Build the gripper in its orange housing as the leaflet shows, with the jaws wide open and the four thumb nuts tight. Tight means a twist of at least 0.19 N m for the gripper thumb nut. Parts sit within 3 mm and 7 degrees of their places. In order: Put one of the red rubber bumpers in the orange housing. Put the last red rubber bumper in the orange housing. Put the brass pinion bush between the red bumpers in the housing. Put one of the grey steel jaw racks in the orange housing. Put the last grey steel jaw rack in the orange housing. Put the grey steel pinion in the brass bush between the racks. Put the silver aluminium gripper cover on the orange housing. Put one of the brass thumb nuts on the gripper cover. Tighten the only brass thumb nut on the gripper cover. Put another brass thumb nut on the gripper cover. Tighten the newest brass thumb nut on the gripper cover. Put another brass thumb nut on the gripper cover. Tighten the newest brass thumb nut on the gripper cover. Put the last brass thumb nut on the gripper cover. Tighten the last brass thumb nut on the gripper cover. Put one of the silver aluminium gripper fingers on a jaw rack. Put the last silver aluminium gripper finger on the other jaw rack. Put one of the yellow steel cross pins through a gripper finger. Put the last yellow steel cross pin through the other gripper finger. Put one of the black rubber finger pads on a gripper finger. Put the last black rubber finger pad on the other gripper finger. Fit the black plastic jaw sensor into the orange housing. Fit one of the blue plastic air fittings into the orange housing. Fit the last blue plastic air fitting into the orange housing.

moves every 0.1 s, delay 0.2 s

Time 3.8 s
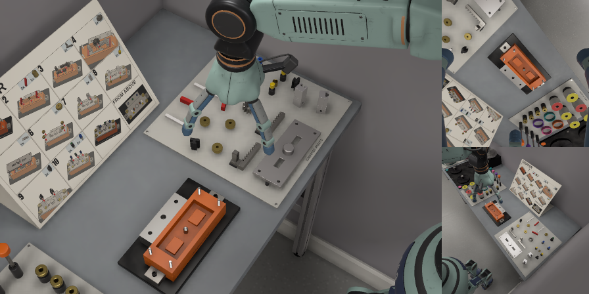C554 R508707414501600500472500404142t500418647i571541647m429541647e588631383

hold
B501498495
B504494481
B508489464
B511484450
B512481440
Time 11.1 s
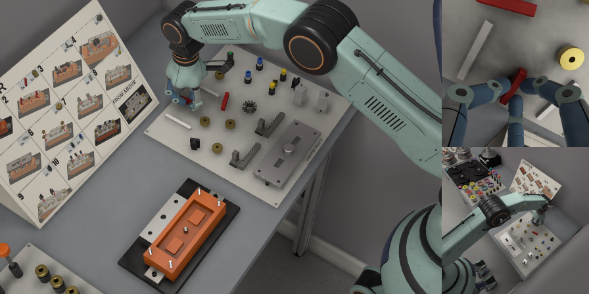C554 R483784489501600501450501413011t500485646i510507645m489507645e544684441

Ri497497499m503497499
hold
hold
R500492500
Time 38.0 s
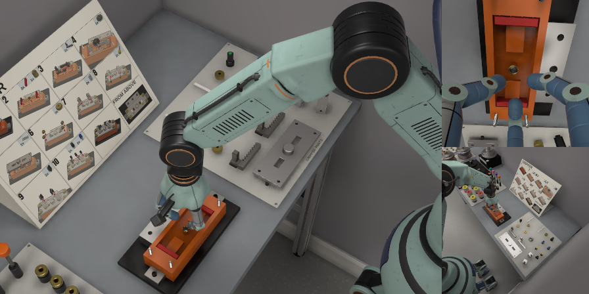C554 R488766405499600499448500586027t500479647i520512647m482510646e556646401

R529498554501485499500
R529502554501485499500
R528504552501485499500
R525511546501487499500
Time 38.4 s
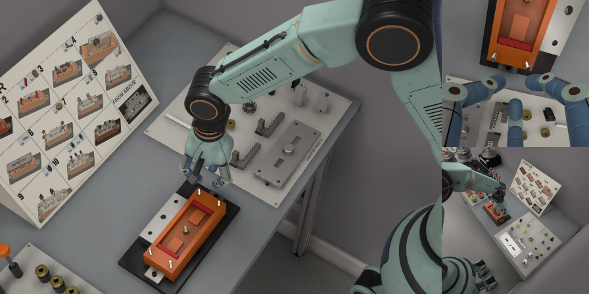C554 R500763428500600499430500571027t500479647i519511647m482511646e563643409

R521518539501489499500
R513521524501493499500
R505519510501497500500
R501511501
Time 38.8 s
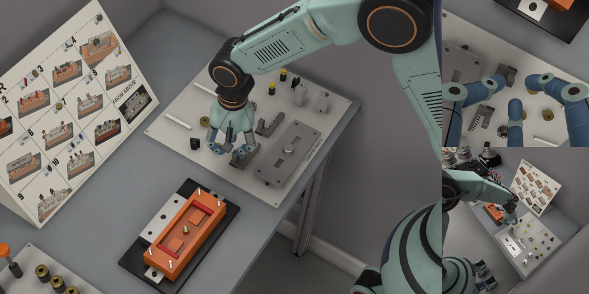C554 R509767444500600499419501558027t500479647i519511647m482511646e564644416

hold
R500500500
hold
R500502500
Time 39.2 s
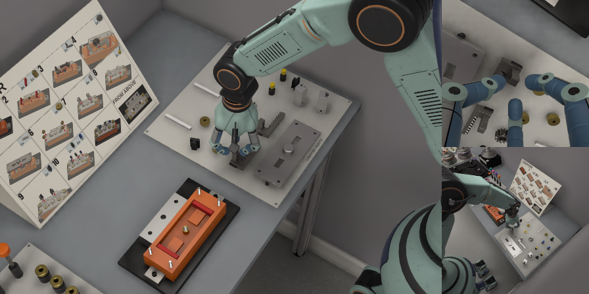C554 R511773447500600500417500556027t500479647i519511647m482511646e562646418

R500507500
R500513500
R500514500500499500500
R500513500
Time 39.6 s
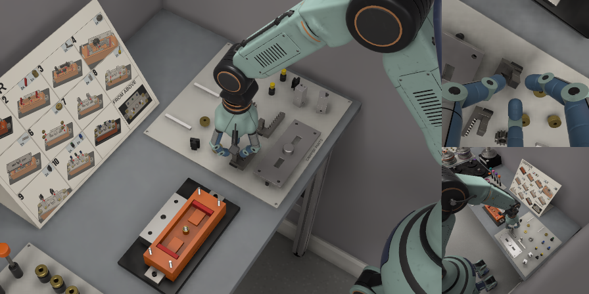C554 R511775447500600500417501556027t500479647i519511647m482511646e561648419

R500508500500500500500
hold
hold
Rt500506500i495497500m505497500
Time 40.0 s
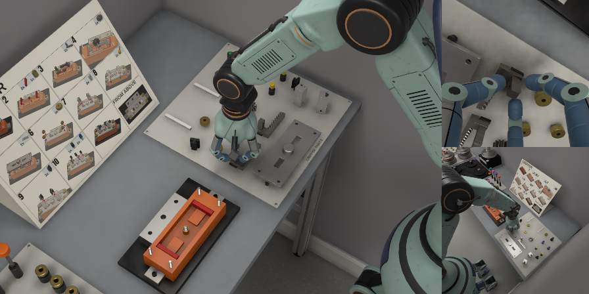C554 R511779447501600500417501556027t500479647i519511647m482511646e559650420

Rt500503499i498499499m502499499
Rt500507497i492495496m508496496
Rt500505500i496498500m504498500
Rt500503501i498499501m502499501
Rt500496501i504502502
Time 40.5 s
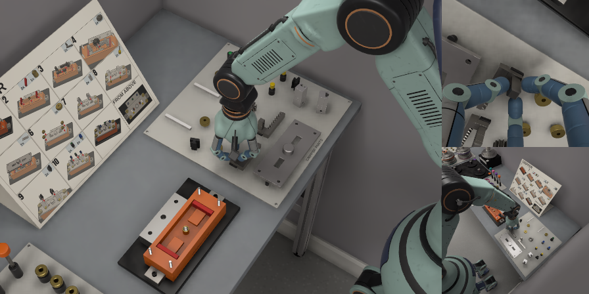C554 R511779447500600500417501556015t500485645i513507645m487508644e559650420

Rm503498501
hold
Rt500503500i497498499m502499499
Rt500509497i488494495m508495494
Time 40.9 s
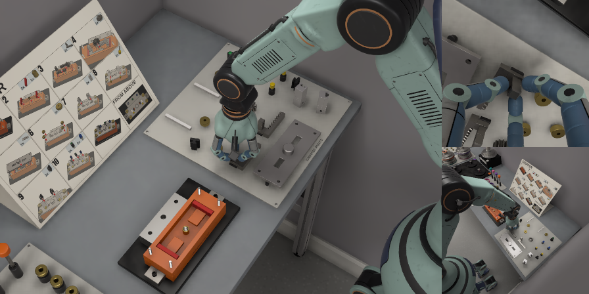C554 R511779447500600500417501556017t500482646i516509647m488507647e559650420

Rt500514494i482490490m514492490
Ri485492491
Rt500509495i492493495m508495495
Rt500510495i495492496m503498498
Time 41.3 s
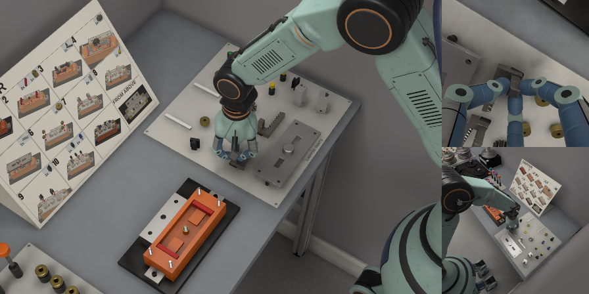C554 R511779447501600500417501556004t500486645i508507644m495503642e559650420

Ri495491496m504498498
hold
Rt500511495i494490495m505497498
R500498500i493490494m505496497
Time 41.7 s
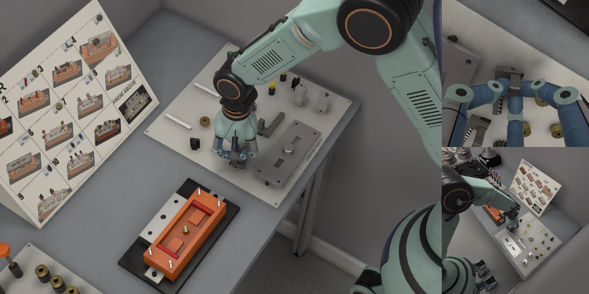C554 R511779447501600500417501556005t500486645i508507644m494503643e559650420

R500491500i493489494
R499482499t500512494i492489494m505496497
R497468496
R494458489500500499500t500513493i491488493m506496496
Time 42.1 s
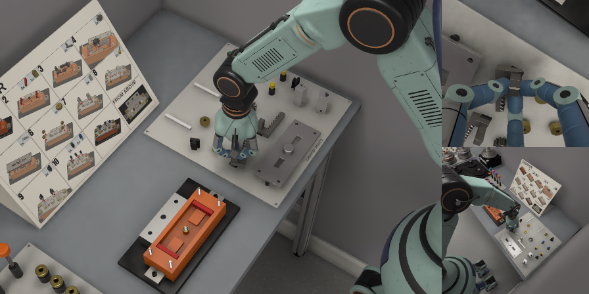C554 R510775447500600500417500556005t500486646i509506644m494503643e561648419

R487457476500500498500t500514493i490487492m508495495
R478462462501500497500t500515492i490487491
R472476453501500497500
R469489447500500497500t500514492i489486491m507495495
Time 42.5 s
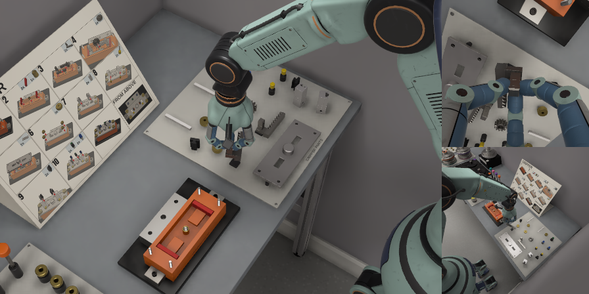C554 R505758437502600501417502556004t500486646i509506644m495503643e566641410

R468497444
R468500445500500498500
R468502445500500498500i490486491m506495496
R467504445500500498500
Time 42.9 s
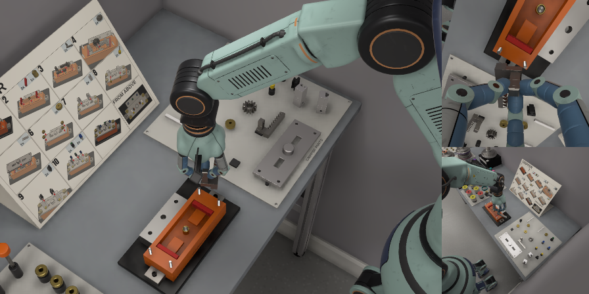C554 R491755414506600502417504556004t500486646i510506644m495503643e559644402

R471511451
R476518459500500499500
R485521475
R494520489
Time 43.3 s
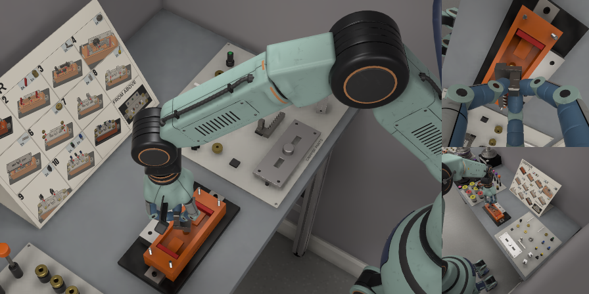C554 R479760393509600503417506556004t500486646i510505644m495503643e548652393

R499512498t500515492i490486491m505495497
hold
hold
hold
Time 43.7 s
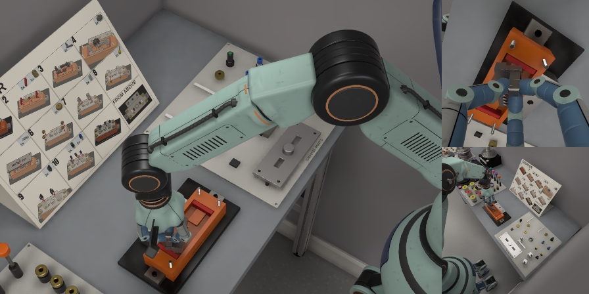C554 R477765390509600503417506556004t500486646i510505645m495503644e545656392

R500499501504510499500
R501499502508521498500
R501500501510526498500
R501501500511527499500t500515491i490485491m504496497
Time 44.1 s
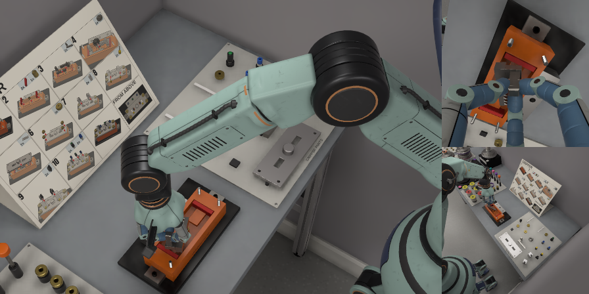C554 R477765390510599505423504564004t500486646i510505645m495503644e544656391

R502504501509521499500
R502507502506513499500
R501505502503506500500
hold
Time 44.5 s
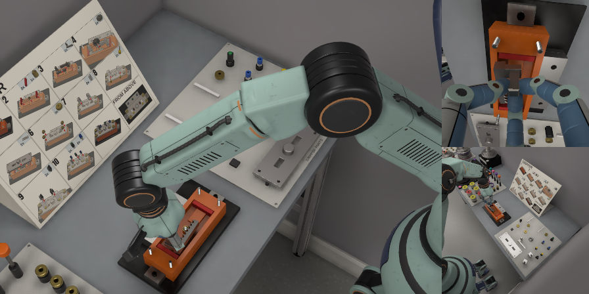C554 R478767391516597515451494587005t500486645i511505645m495503644e541659388

Rt500516491m503496497
hold
hold
R499500499502501499500
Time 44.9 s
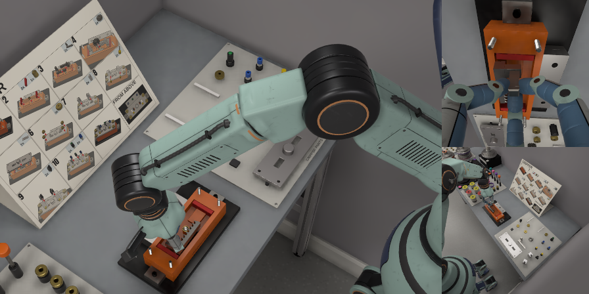C554 R478767391516597516452493588005t500486645i511505645m495503644e541659388

R500500499504503498500
R500500500505503498500
R500500500504503498500m502496498
R500501500
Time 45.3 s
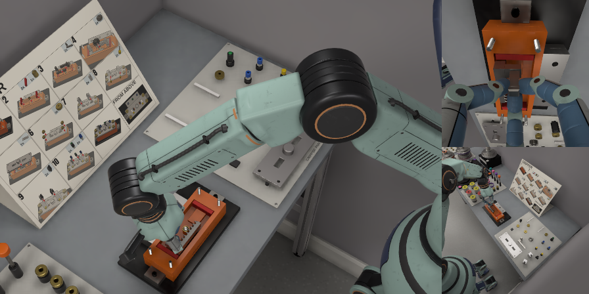C554 R478767391518596520455490589005t500486645i511505645m494502644e540661387

R500503500501501499500
R501504500500501499500
R501503500499502498500
R501502500498503497500
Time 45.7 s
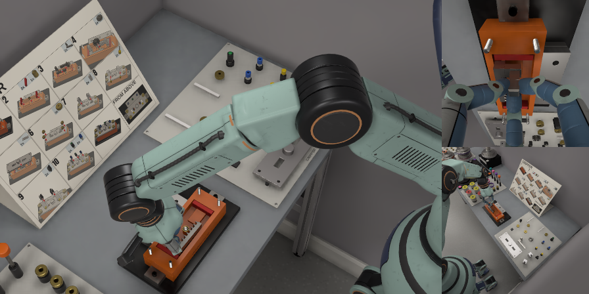C554 R478769391521595521457489590005t500486645i511505645m494502644e539662387

R501502499498503497500
R500504499
R501505500
R501505500
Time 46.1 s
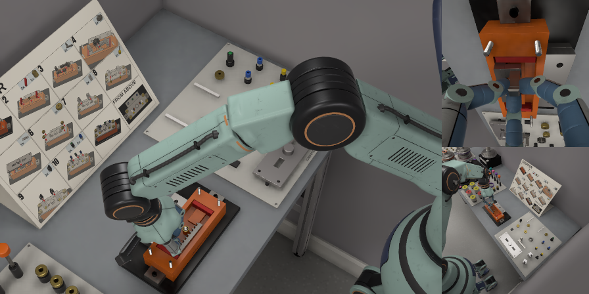C554 R479770391525595519460493591005t500486645i511505645m494502644e537665387

R501505499i488485490m503498498
hold
hold
hold
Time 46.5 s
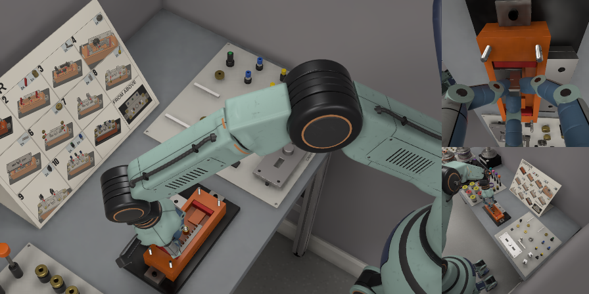C554 R479772391524595519460492591005t500487645i512505645m494501644e537665387

R500501500t500508496i493492495m501499499
Rt500499500i499500500m500499500
Rt500498500i502501500m498501500
Rt500496500i504502500m496502500
Rm496503500
R500500500
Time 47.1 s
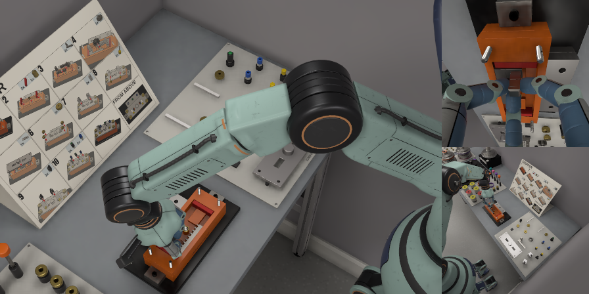C554 R479772391525595519460493591009t500485645i513507645m492502644e536666387

Rm495504501
Rt500499501i501501501m494504502
Rt500498501i502502501m495505502
Rt500498501m496504502
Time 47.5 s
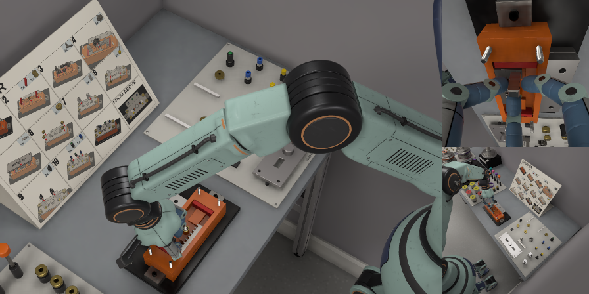C554 R479772391525595518460493591017t500482645i516508645m487505644e536666387

hold
hold
R500493500t500498500i501501500m499501500
R501485502499500500500m499501500
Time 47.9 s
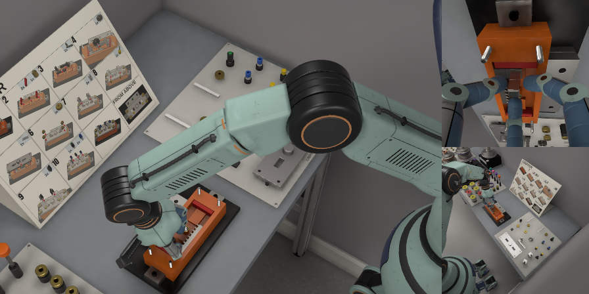C554 R479772391525595518460493591023t500480646i517509646m483510647e536666387

R507479511498498501500
R514478522497495501500
R522483535496493502500
R527491546495491502500
